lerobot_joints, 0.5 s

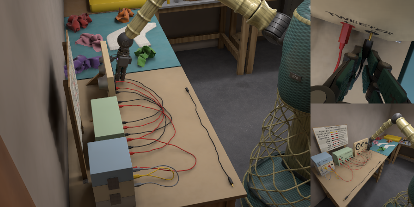R joints 140 46 -23 86 -22 -27 -7, 647 -811 39, 19 -10 -98, -41 -91 1, 13. Torso joints 622. Base. Camera 1555 804 1193, -47 -66 -59, -80 60 -3
{"j1.pos": 139.7, "j2.pos": 46.2, "j3.pos": -22.8, "j4.pos": 85.8, "j5.pos": -22.4, "j6.pos": -27.4, "j7.pos": -6.7, "grip.pos": 11, "t1.pos": 621.7, "forward.pos": 0.0, "left.pos": 0.0, "turn_left.pos": 0.0}

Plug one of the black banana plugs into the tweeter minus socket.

{"j1.pos": 140.1, "j2.pos": 46.1, "j3.pos": -22.7, "j4.pos": 85.7, "j5.pos": -22.4, "j6.pos": -25.6, "j7.pos": -6.6, "grip.pos": 0, "t1.pos": 621.9, "forward.pos": 0.0, "left.pos": 0.0, "turn_left.pos": 0.0}
